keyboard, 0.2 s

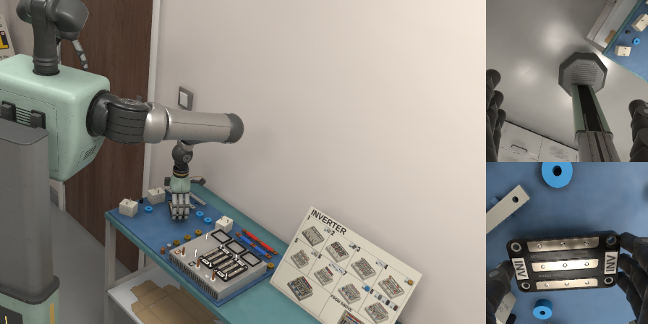R -87 1181 1697, 1 100 0, 24 -1 -97, 104, tips 0 -63 145, 23 59 147, 0 59 147, -23 59 147. L -524 692 1796, 0 100 0, 94 0 -33, 126, tips 0 76 145, 23 -74 147, 0 -74 147, -23 -74 147. Base. Camera 1239, 7 49 87, 99 -14 0

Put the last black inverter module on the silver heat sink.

R> d2 r1 s3 e1 x15 thumb 0 -2 0 index 0 1 0 middle 0 1 0 ring 0 1 0
